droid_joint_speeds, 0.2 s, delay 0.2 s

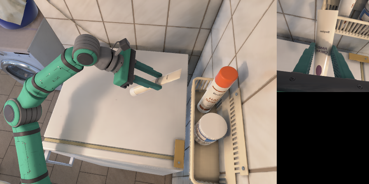R joints -25 112 59 82 -125 -72 -165, 596 -362 1473, 6 -78 -62, -100 -8 0, 41. Camera 268 -372 2056, 42 11 -90, 15 -99 -6

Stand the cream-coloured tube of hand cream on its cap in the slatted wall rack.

[-0.12, -0.17, -0.32, 0.50, -0.02, 0.59, -0.24, 0.76]
